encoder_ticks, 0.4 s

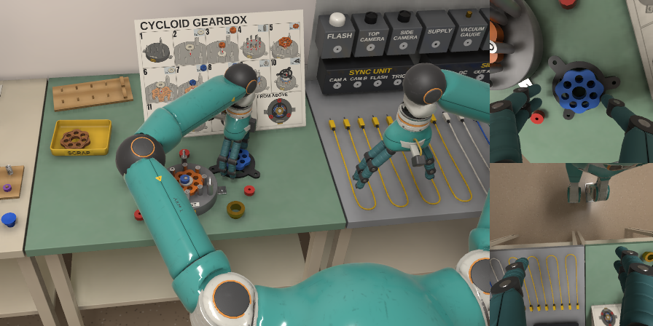R joints 139 66 -47 117 131 -115 7, 346 -136 205, 0 0 -100, 0 100 0, 126, tips 0 -75 146, 12 74 147, -12 74 147. L joints 135 59 -88 82 -73 92 23, 589 150 38, -2 1 -100, 88 -47 -2, 90, tips 0 54 146, 12 -53 147, -12 -53 147. Torso joints 279. Base. Camera -420 301 1081, 68 -12 -72, -13 -99 4
3628,2804,1511,3378,3538,736,2123,126,0,-75,146,12,74,147,-12,74,147,3588,2722,1052,2984,1222,3095,2315,90,0,54,146,12,-53,147,-12,-53,147,279,0,0,2048

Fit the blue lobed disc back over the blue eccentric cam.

3628,2804,1511,3379,3538,736,2123,126,0,-75,146,12,74,147,-12,74,147,3578,2723,1051,2988,1218,3086,2314,91,0,55,146,12,-54,147,-12,-54,147,279,0,0,2048
